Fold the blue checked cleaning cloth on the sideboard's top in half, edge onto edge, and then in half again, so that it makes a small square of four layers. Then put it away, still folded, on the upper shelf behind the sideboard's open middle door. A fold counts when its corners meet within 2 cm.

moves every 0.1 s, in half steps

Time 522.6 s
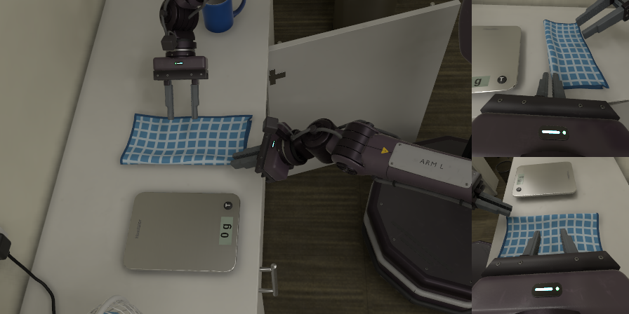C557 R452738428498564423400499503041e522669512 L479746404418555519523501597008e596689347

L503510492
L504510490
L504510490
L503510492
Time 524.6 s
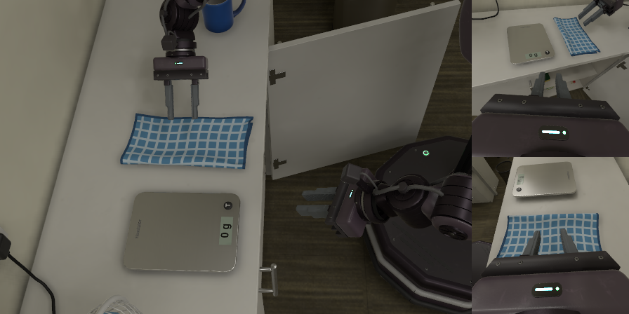C557 R452738428498564423400499503041e522669512 L513725366425557533540501592022e634674313

L544482456500508500500
L530488471500506500500
L516492486
hold
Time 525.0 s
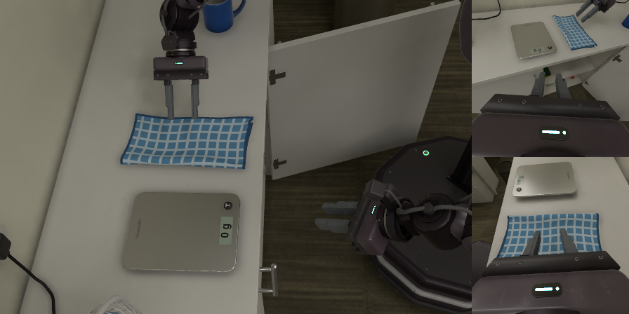C557 R452738428498564423400499503041e522669512 L520722359426557536544500590022e642672310

hold
R487498499500502500500
R471500498500504500494
R453502496500506500500
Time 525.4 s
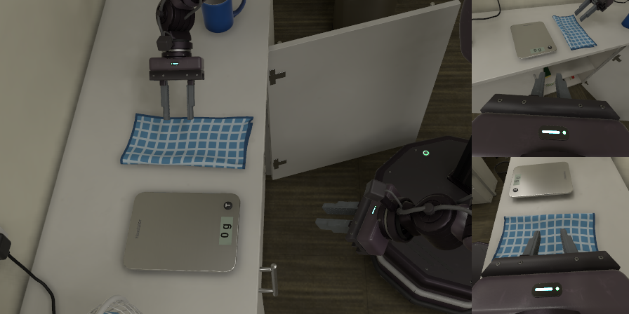C557 R448738428497564423400500504041e521670510 L520722359426557536544500590022e642672310

R437504496500508500489
R425504496500510500500
R422506496498510499489
R434514497498508499500
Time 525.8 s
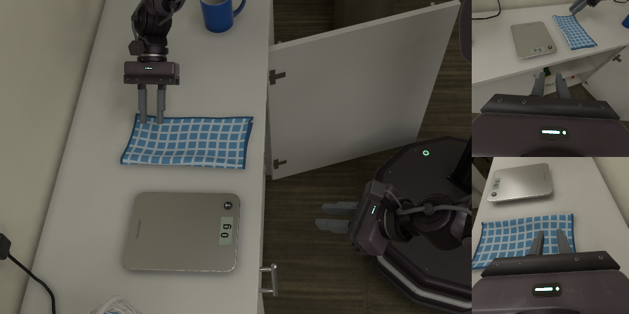C557 R432740427492563423401501510026e513673495 L519722359427557536544500590022e642672310

R448520496498508499500
R464520497497506498500 L503498499
R476514497
R489506498
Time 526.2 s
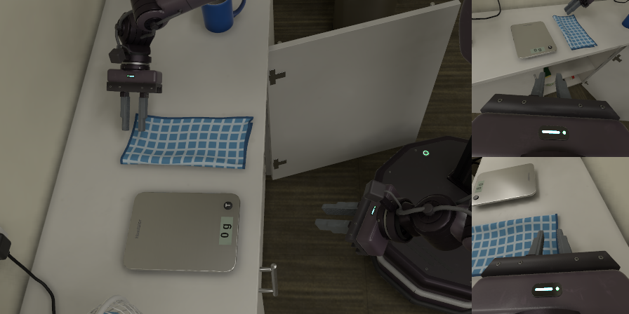C557 R423744426491562422401503514026e509677475 L519722359426557536544500590022e642671310

R500500500500502500497
R506498501500502500497
hold
hold
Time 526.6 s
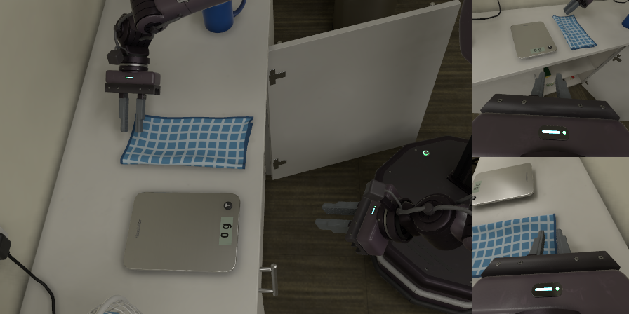C557 R422745426490562422401503515023e509677474 L519722359426557536544500590022e642671310

hold
hold
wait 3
R509494501
hold
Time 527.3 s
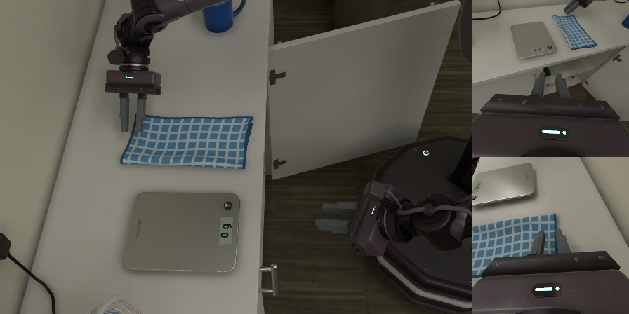C557 R422744426490562422401503515023e509677475 L519722359427557536544500590022e642672310

hold
hold
R506506499
R504516498499498502500
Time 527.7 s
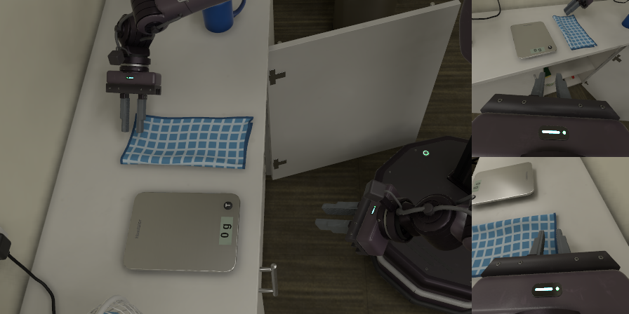C557 R422746426491562422401503514023e509678475 L519722359426557536544500590022e642672310

R506518499
R504518500e504518493
R504514500e504514498
R506510501e501512494
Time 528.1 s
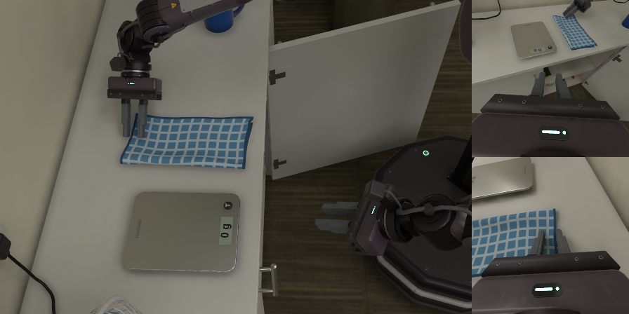C557 R422750426491561422401503513023e509681473 L519722359426557536544500590022e642671310

R507504500e500508493
R507504500e501508494
Re500506493
R507504500503500499490
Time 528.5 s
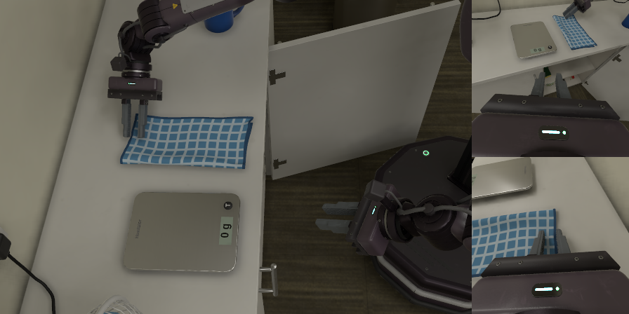C557 R422750426490561421401502514023e510681473 L520722359426557536544500590022e642672310

R507504500503500499490
R507504500501500498490
hold
hold
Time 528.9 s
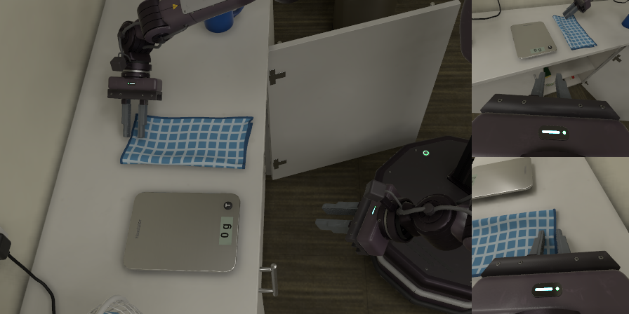C557 R422750426491561421401502513016e510682473 L520722359426557536544500590022e642672310

hold
R507504500502502501493
R507504500502502501493
R506504501503500499500
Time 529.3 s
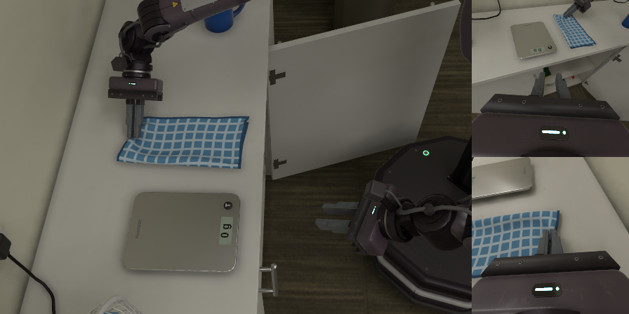C557 R422750426490561421401502514005e509681474 L520722359426557536544500590022e642672310

hold
hold
hold
hold
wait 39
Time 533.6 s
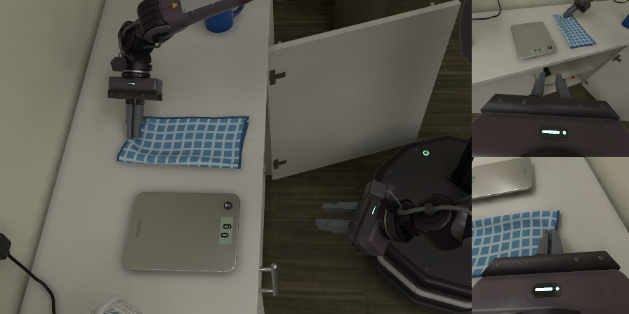C557 R422750426490561421401502514005e509681473 L520722359426557536544500590022e642672310

R504490500
R504476500502502501500
R504458498502504504495
R502442497502506504500
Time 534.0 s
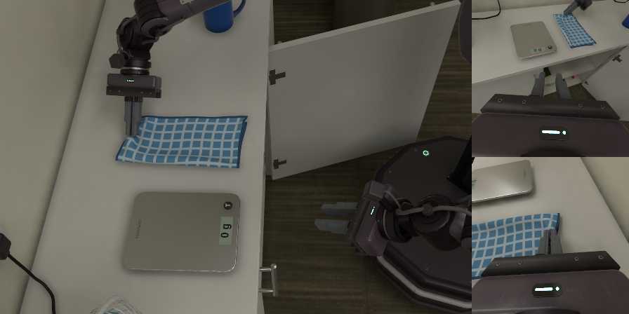C557 R422746426488562422401501516003e509677479 L519722359427557536544500590022e642672310

R499436494502508501500
R496440491500512500500
R496454491500510500500
R496466495500508500500
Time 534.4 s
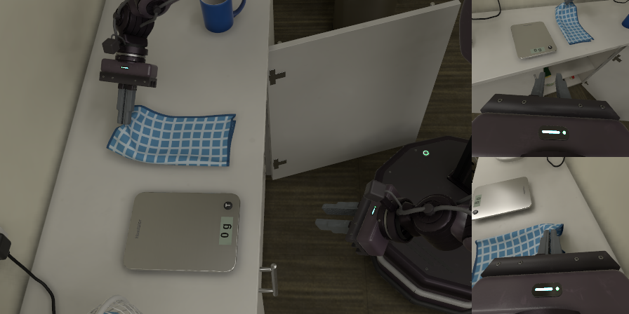C557 R420734424482562424403500523002e510671487 L520722359426557536544500590022e642672310

R499482497
hold
hold
hold
hold
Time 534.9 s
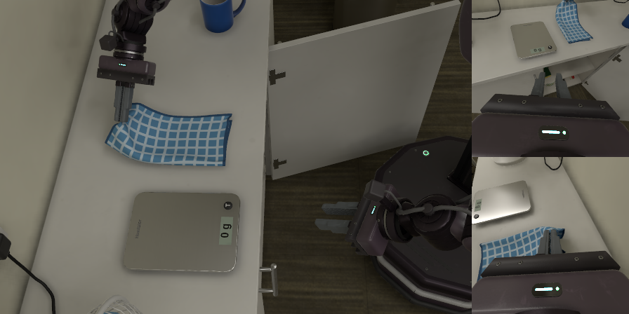C557 R420732424481562424403500524002e510670488 L519722359427557536544500590022e642672310

R503498499
hold
R503498499
hold
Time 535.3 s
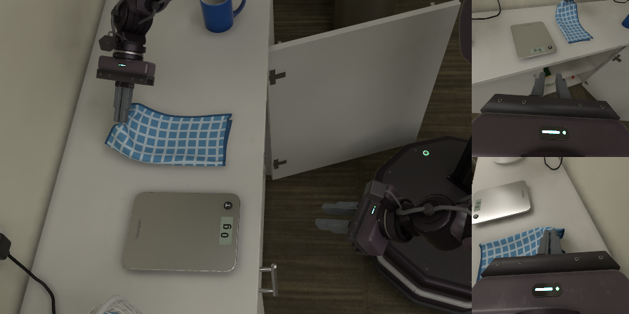C557 R419732424481562424403500524002e510670487 L519722359426557536544500590022e642672310

hold
hold
R522498499501498506500
R543498499502494508500
R561496500503490511500
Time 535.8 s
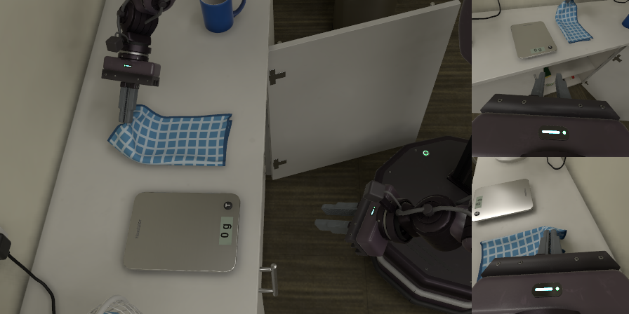C557 R423732424481562424403497522002e512670494 L519722359427557536544500590022e642672310

R572498498504488512500
R577500498505488515500
R577500498505488515500
R572502498507490516500
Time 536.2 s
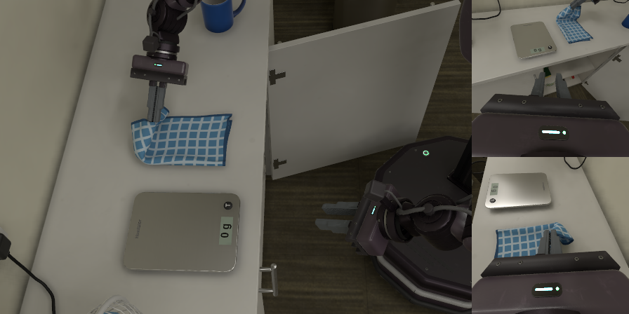C557 R439732423480563425402486514002e520668510 L520722359426557536544500590022e642672310

R568506497506492518500
R567510499504492519500
R564510500504492519500
R559514499506494518500
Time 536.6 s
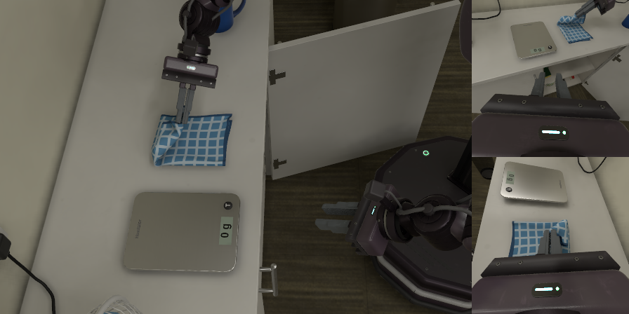C557 R453735423476563427404472507002e528665519 L519722359426557536544500590022e642672310

R553516498505494515500
R549520497503494514500
R545524500503496514500
R539522501503496514500
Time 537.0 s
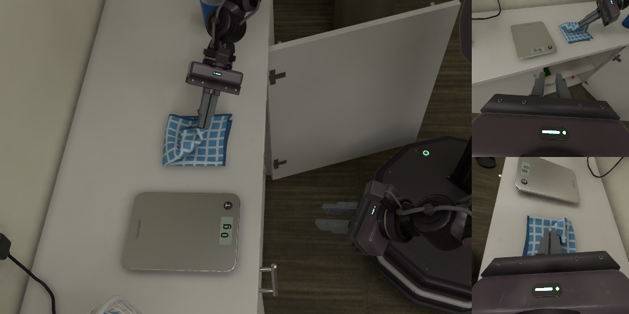C557 R464739423471563428408461503002e532663523 L519722359427557536544500590022e642672310

R533516500503496511500
R520508498500498507500
R509502501501500503500
hold
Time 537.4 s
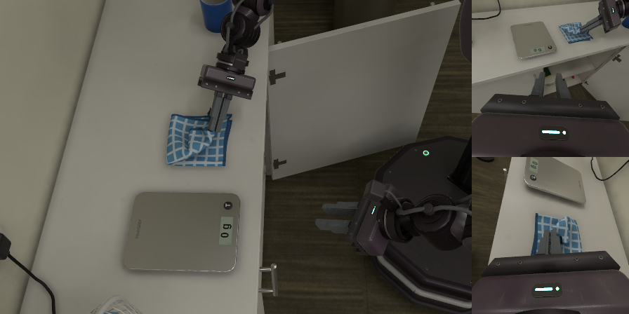C557 R468742423469562428410456501002e533663524 L519722359426557536544500590022e642672310

hold
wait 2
R500498500
hold
hold
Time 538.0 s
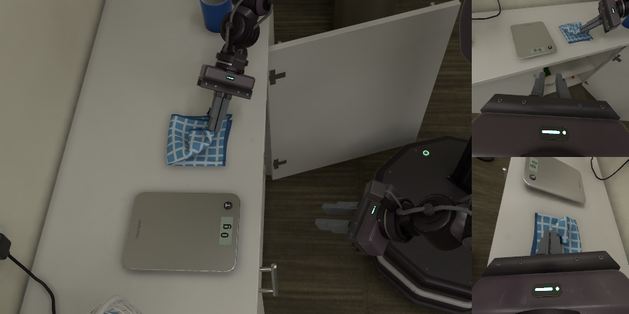C557 R468742423469562428410456501002e533663524 L519722359427557536544500590022e642672310

hold
R506506499
R510514499501500498500
R512516500500500496500
R511514502500500496516
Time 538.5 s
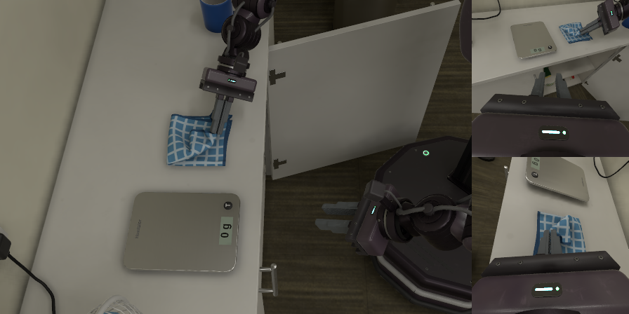C557 R469745423470563428409458501002e532663524 L519722359426557536544500590022e642672310

R507508500
hold
hold
hold
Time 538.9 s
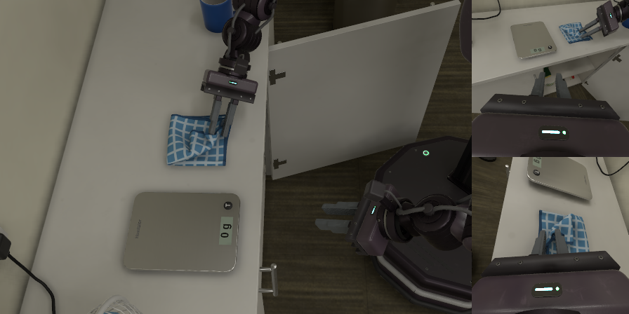C557 R469746423471563428409459500018e532663523 L519722359426557536544500590022e642672310

hold
R502496501499500497500
R502484501498502492500
R501472503498504485503
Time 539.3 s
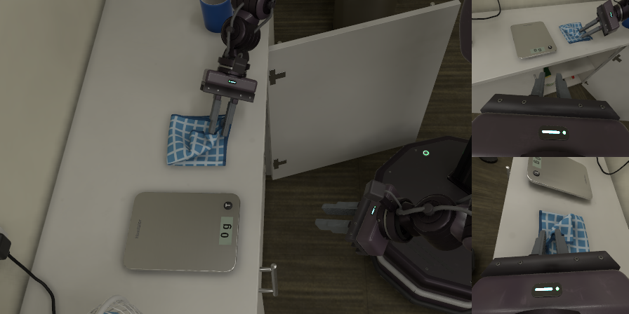C557 R469745423472564428408461501018e532663524 L519722359426557536544500590022e642672310

R500466507497506479500
R496464514496508476500
R492470521494510475500
R488474523493512474500
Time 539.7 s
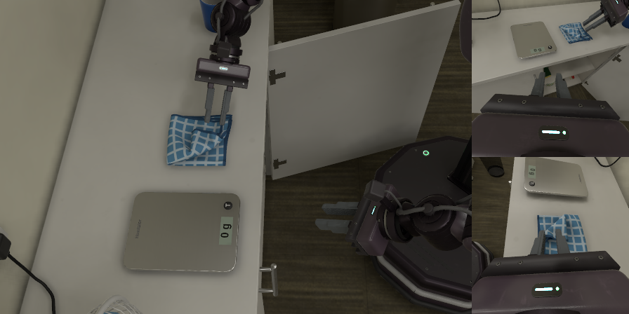C557 R468738426479566427403478508021e534662525 L519722359426557536544500590022e642672310

R489476526493512474500
R489476526491512476500
R491482522493510481500
R495488516496508488500
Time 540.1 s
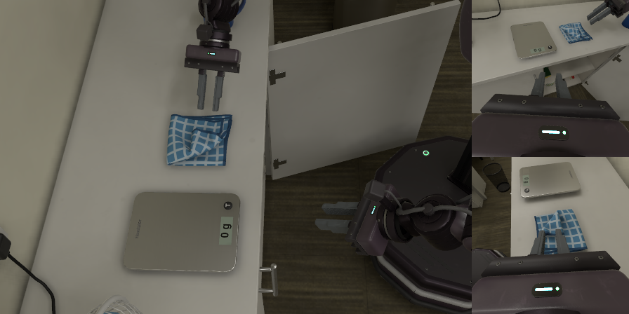C557 R465734431484564425402497517021e535661526 L519722359426557536544500590022e642672310

R499492506
hold
R503498499500500500500
hold
R501500498500500500504
